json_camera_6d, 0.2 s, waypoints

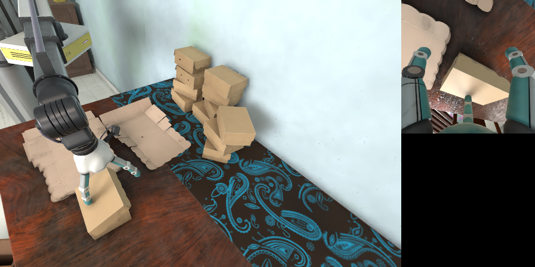R -274 127 566, 0 65 76, 59 61 -52, 142, tips 0 -82 147, 71 41 147, -71 41 147. Camera 616, 12 -71 -70
{"arm": {"position": [-0.274, 0.127, 0.566], "rotation": [0.806, -0.451, 0.384, 0.592, 0.614, -0.522], "gripper": 0.142, "thumb": [0.000, -0.082, 0.147], "index": [0.071, 0.041, 0.147], "middle": [-0.071, 0.041, 0.147]}}

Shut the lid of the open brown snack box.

{"arm": {"position": [-0.275, 0.135, 0.575], "rotation": [0.806, -0.456, 0.378, 0.592, 0.614, -0.522], "gripper": 0.142, "thumb": [0.000, -0.082, 0.147], "index": [0.071, 0.041, 0.147], "middle": [-0.071, 0.041, 0.147]}}
